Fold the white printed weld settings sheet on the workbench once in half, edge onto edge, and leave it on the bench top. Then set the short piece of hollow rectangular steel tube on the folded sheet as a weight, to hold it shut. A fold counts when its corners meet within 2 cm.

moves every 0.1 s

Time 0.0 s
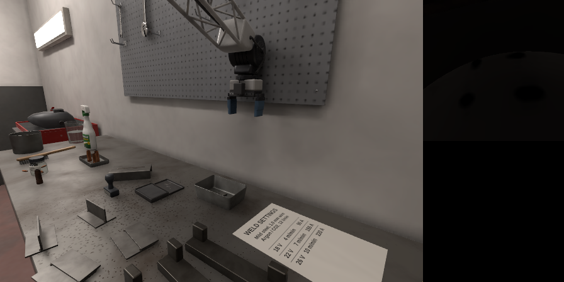C515 R530524429500600500573500432094e439433309

hold
R500501497
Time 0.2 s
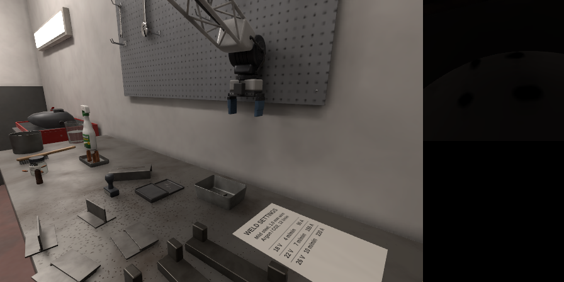C515 R530524429500600500573500432094e439433309

R501503492
R503506483
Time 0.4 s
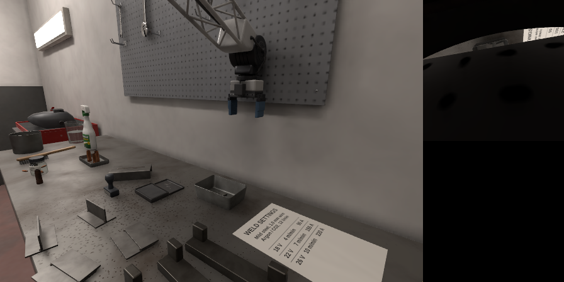C515 R531525426500600500573500432094e438432308

R504510474
R506513464500501500500
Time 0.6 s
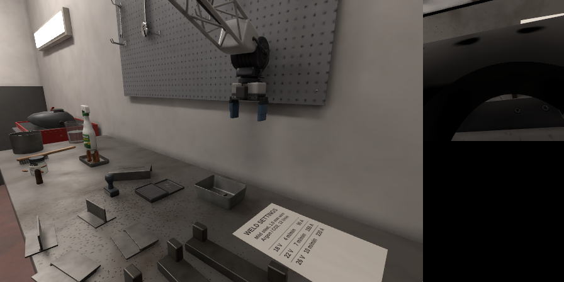C515 R532527420500600500573500432094e438431305

R508516456
R508517452
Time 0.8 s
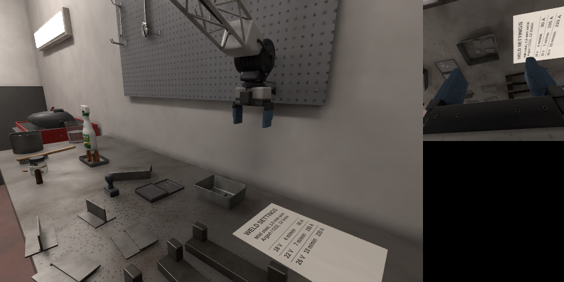C515 R534531410500600500573500431094e436430300

R508518451
R507518451500501500500
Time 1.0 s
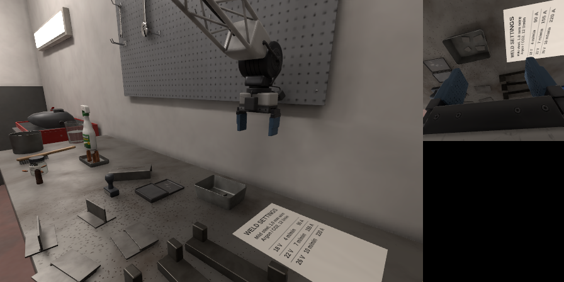C515 R536535400500600500573500431094e435429295

R508518451
R508517451
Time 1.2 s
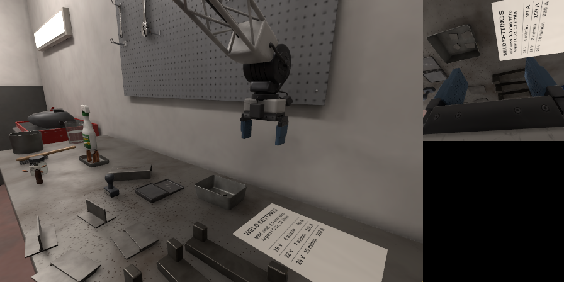C515 R537539389500600501572500431094e433428291

R508518451
R508518451499501500500
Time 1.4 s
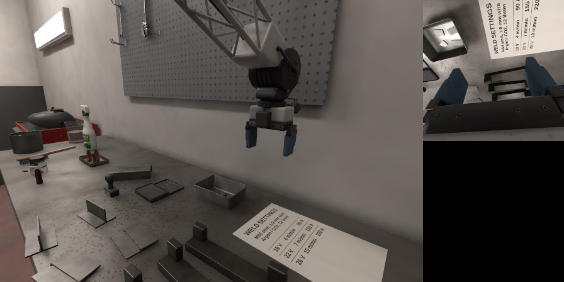C515 R539543379500600501572500431094e432427287

R508518451
R508518452
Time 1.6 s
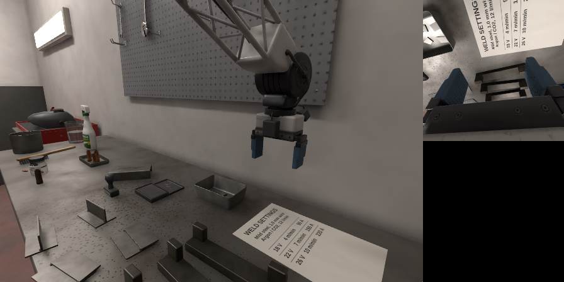C515 R541546368500600500572500430094e431426283

R508518452
R507516455500501500500
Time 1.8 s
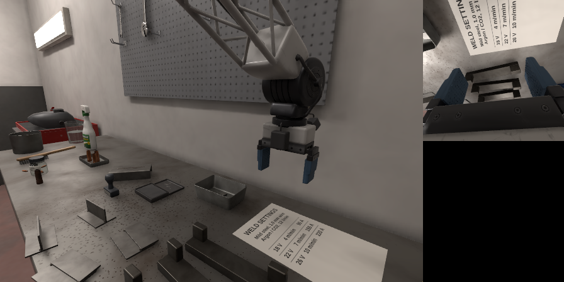C515 R543550358500600500571500430094e430426280

R506514461
R504510470
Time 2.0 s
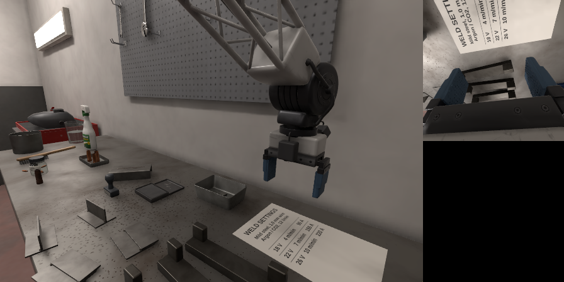C515 R544553350500600500571501430094e429426277

R504507481
R502504490
